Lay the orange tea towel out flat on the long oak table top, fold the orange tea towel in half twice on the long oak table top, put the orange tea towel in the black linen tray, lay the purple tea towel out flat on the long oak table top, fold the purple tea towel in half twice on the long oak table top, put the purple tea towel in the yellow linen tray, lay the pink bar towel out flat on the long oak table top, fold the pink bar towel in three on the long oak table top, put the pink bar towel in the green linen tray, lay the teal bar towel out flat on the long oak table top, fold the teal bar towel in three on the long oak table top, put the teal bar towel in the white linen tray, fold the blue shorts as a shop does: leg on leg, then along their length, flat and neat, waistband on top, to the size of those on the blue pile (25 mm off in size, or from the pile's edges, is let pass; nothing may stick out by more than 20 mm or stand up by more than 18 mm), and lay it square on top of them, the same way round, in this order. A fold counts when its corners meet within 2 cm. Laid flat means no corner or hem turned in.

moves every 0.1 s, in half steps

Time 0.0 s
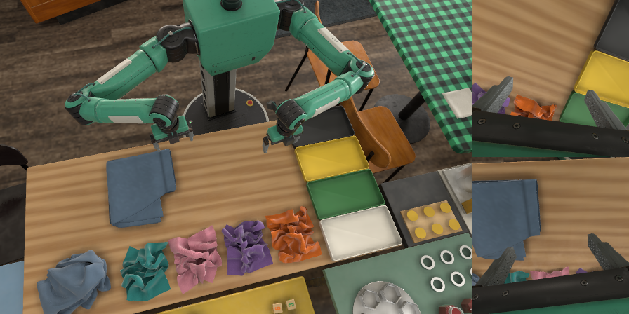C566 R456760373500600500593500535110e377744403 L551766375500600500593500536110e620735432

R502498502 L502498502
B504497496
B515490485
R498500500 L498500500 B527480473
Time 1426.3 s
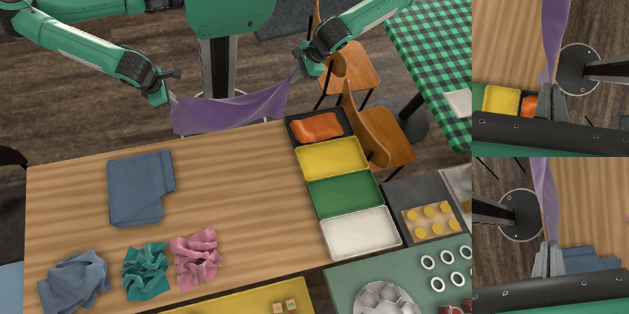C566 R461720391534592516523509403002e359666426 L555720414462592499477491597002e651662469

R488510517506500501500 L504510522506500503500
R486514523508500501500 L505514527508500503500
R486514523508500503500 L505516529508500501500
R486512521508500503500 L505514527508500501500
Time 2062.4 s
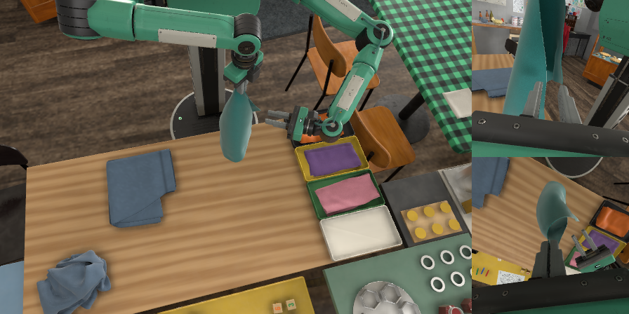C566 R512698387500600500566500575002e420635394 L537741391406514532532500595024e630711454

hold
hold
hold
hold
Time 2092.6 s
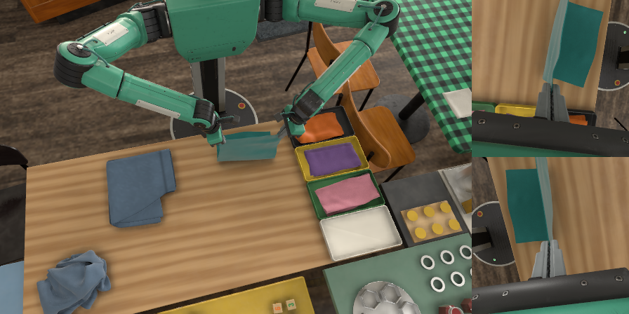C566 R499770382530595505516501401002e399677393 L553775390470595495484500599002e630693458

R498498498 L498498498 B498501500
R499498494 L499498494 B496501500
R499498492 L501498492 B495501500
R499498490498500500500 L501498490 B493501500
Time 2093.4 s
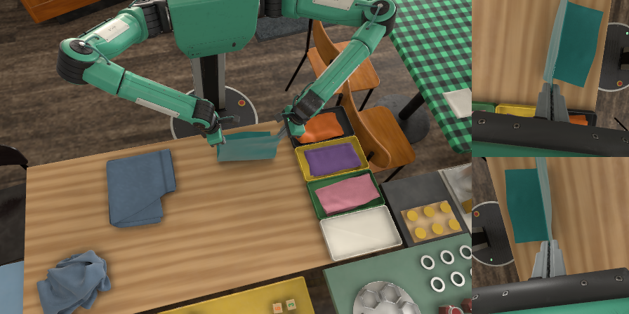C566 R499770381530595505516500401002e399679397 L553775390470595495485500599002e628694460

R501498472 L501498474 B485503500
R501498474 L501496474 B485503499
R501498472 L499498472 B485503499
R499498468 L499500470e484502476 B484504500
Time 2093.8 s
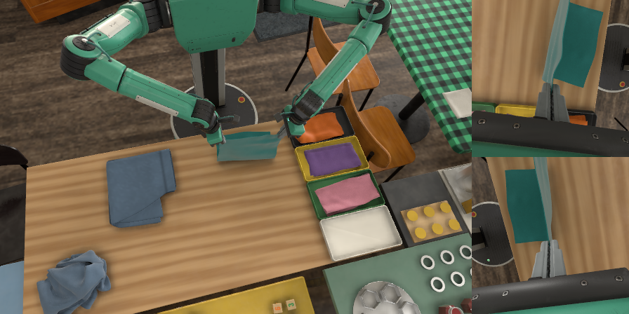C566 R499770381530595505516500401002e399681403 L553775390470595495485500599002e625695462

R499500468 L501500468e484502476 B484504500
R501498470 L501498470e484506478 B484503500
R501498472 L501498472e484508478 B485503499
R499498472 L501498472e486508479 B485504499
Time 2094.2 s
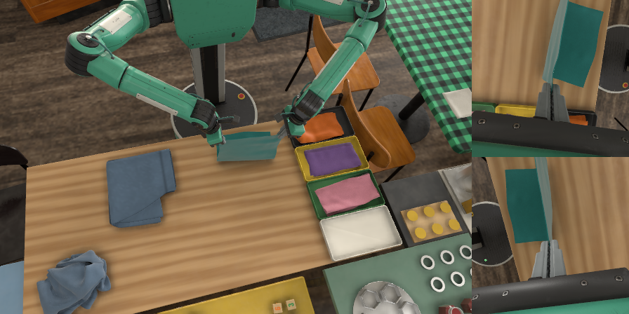C566 R498770381530595505516500401002e400684408 L553775390470595495485500599002e622696465

R501496472 L501496472e486506479 B486504499
R503498474 L501498474e486508481 B486503500
R502498478 L500498478e486508483 B488502500
R498498480 L500498482 B489502500
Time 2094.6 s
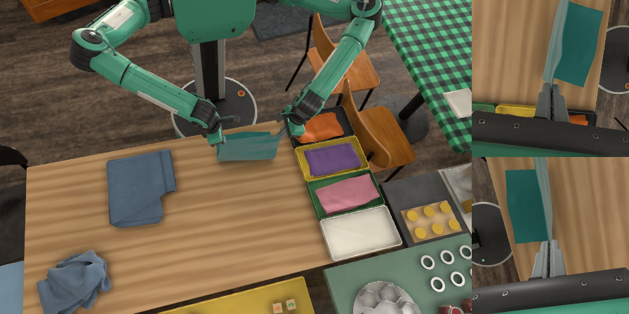C566 R499770382530595505516500401002e401685413 L553775390470595495485500599002e619696467

R498498482 L500498484 B491502500
R499500486 L499498486 B492502500
R501498490 L499498490 B494502500
R501498494 L501498494 B496501500
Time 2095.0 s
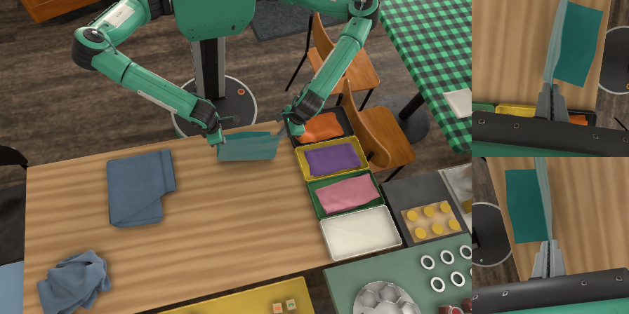C566 R499770381530595505515500401002e402687416 L553775390470595495485500599002e618697469

L500498498
hold
hold
hold
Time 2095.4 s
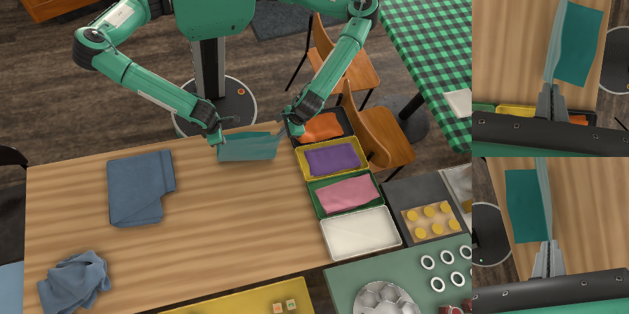C566 R499770381530595505516500401002e402687416 L553775390470595495485500599002e617697469

hold
hold
hold
hold
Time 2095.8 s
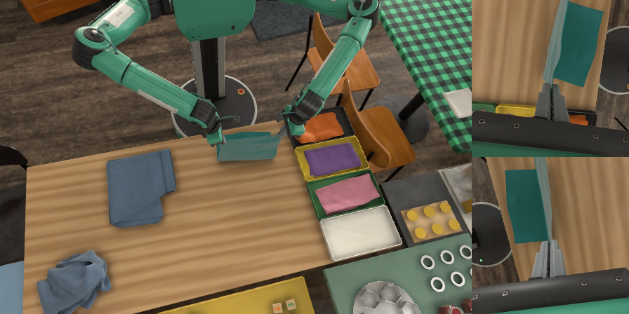C566 R499770381530595505516500401002e402687416 L553775390470595495485500599002e617697469

hold
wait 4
R496504518496502500500 L496504516496502500500
R492510535492504499500 L493510527492502499500
R490510543490504497500 L493510533490502499500
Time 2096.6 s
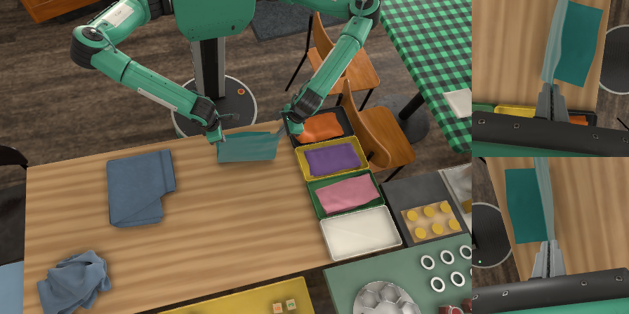C566 R498771385530595502514497401002e401685417 L553776392470595493486503599002e619697471

R488510541490502497500 L494510536490504499500
R488512537492504499500 L495512534492504499500
R490512537492504499500e493494505 L495514532492504499500
R492512537490504499500e486506503 L493512531490504499500
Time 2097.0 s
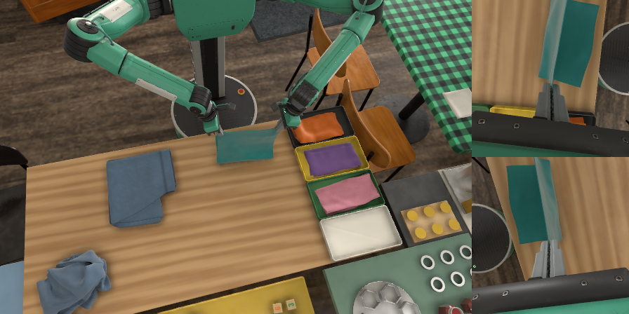C566 R496774393531595495511491401002e398682420 L552779399470595487488510599002e623697476

R490512539490504499500e480516498 L493510533490504499500
R490512541492504499500e482518498 L493510533490504499500
R490512539492502499500e488510499 L493512533492504499500
R492518535490502499500e490516497 L495516532490502499500
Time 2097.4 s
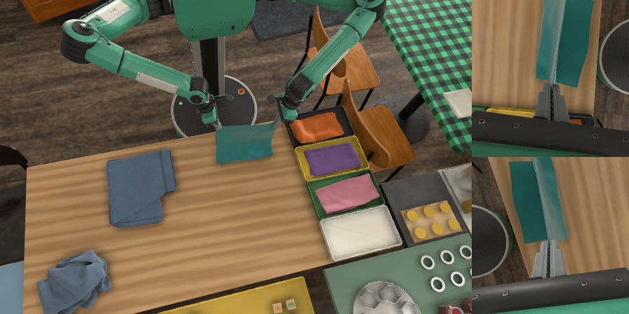C566 R494777401532594487509484402002e394684420 L550782406470594482492517598002e626697480

R497522534488502499500e493526491 L497518528490500499500
R497526534488500499500 L495522528490500499500
R495526534488500499500 L495522526488500499500e511514511
R492530535490500499500 L495524528488500499500e517530514
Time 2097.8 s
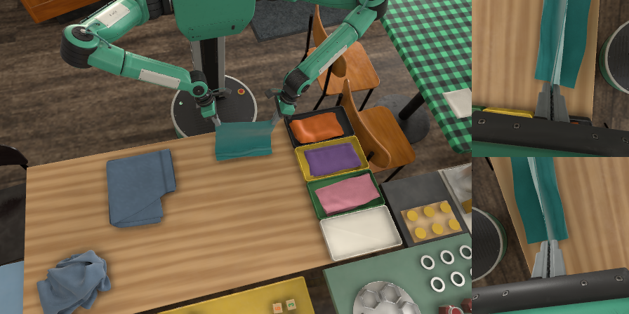C566 R494782408533592479508475403002e393688419 L549787411471592474492525597002e629698483

R494528536490500499500 L497526528488500499500e517530512
R495528534488500499500 L497524528488500499500e513522511
R495530534488500499500 L497524530490500499500
R495530534488500499500 L495524530490500499500
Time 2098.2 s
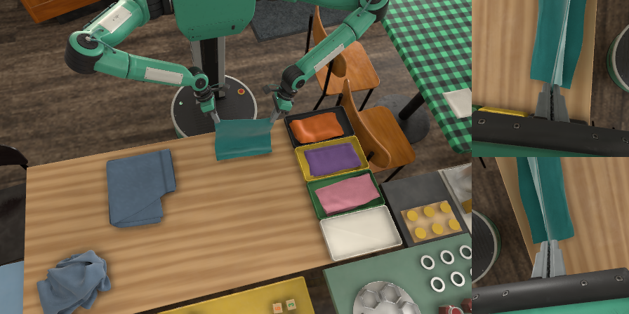C566 R493789415533590472508467406002e395693417 L549792417472590467492533594002e632703486

R495528534488500499500 L495522528488500499500
R497530534490500499500 L497526528488500499500
R499530532490500499500 L499526526490500499500
R497530530490500501500 L497528526492500499500
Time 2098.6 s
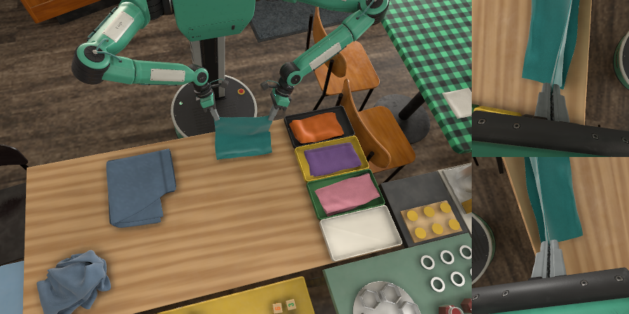C566 R492796421534587465508460409002e398702413 L549798423472587459492540591002e635709489

R495532532490500499500e513552487 L495528526490500499500
R495532532490500499500e503568488 L495526528490500499500
R495532532490500499500e507568491 L495526528490500499500
R495530530490500499500 L495524528490498499500
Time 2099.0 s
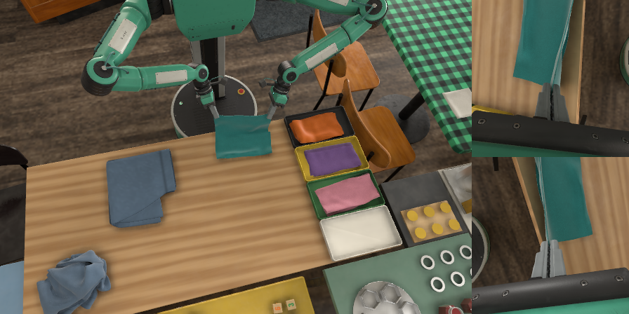C566 R492803428534584459508454412002e400715411 L548804428473584454493546588002e637717492

R497530532490500499500 L495524528490498499500
R497530534490500499500 L497524528490500499500e510552525
R497532532492500499500 L497522528492500499500
R498520522 L498514520494500499500
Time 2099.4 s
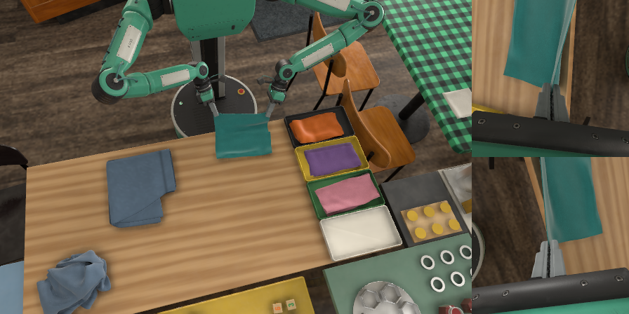C566 R491809434535581453507448415002e405725410 L547809434473581448492552585002e639727497

R499506508498500500500
hold
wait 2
R498498502
R498500500 L498498500
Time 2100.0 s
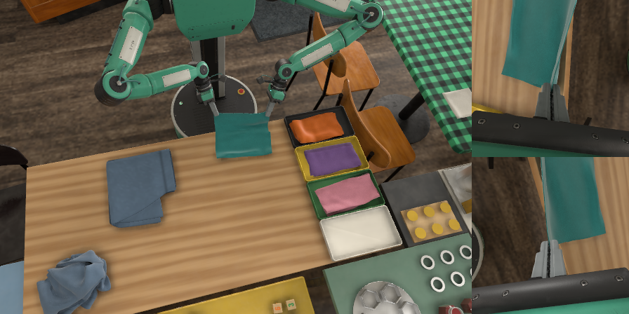C566 R491810435535581453507447415002e406727409 L547810435474581447492553584002e640729498

hold
R496500500 L498500500
hold
hold
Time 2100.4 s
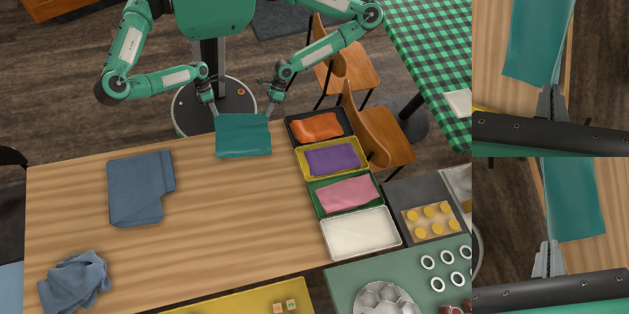C566 R491811435535581453507447415002e405727410 L547810434474581447492553584002e639729498

hold
R499498508502500500500 L499498506502500500500
R499498514 L499498512504500500500e501506506
R496500518504500500500 L499498514504500500500e503510510
R496500518504500500500 L497498514504500500500e501512508
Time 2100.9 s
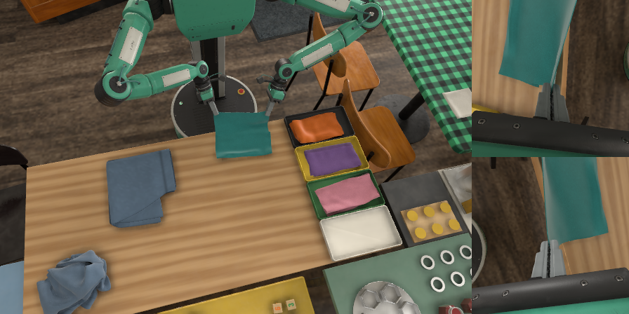C566 R491811437535582454508449414002e406727410 L547811436473582449492551586002e640730499

L497498510
hold
R500498502
hold
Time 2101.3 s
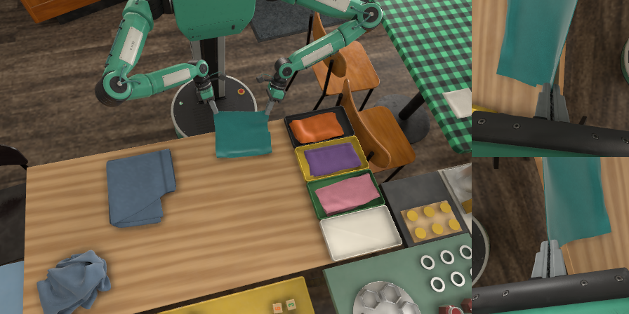C566 R491811438535582455508450414002e406728409 L547811437473582450492550586002e640731500

hold
R498498502
hold
R498496496506500501500 L500498496506500499500
R500492484516500502500 L499496488514500499500
R501486474522500502500 L500494482520500502500
